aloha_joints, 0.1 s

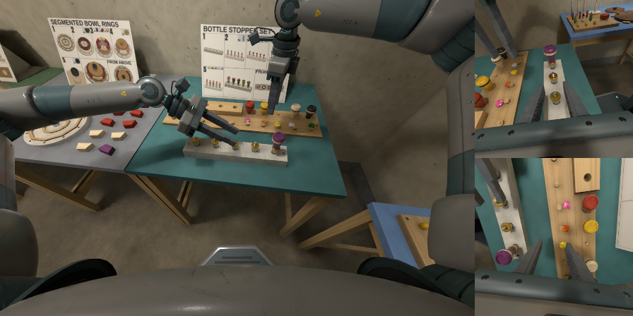R joints 107 30 -97 96 -75 90 -1, 613 -128 128, 0 0 -100, 92 -39 0, 53. L joints 88 48 -94 119 -55 37 -47, 498 11 93, -11 -84 -53, -99 13 0, 42. Torso joints 580. Base. Camera 129 0 470, 59 0 -80, 0 -100 0
[1.540, 0.832, -1.638, 2.069, -0.962, 0.652, -0.820, 0.33, 1.874, 0.516, -1.695, 1.682, -1.306, 1.570, -0.018, 0.41, 0.580, 0.000, 0.000, 0.000]

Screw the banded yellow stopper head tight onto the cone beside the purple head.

[1.540, 0.835, -1.636, 2.067, -0.958, 0.658, -0.824, 0.33, 1.811, 0.467, -1.665, 1.524, -1.360, 1.599, -0.719, 0.41, 0.579, 0.000, 0.000, 0.000]
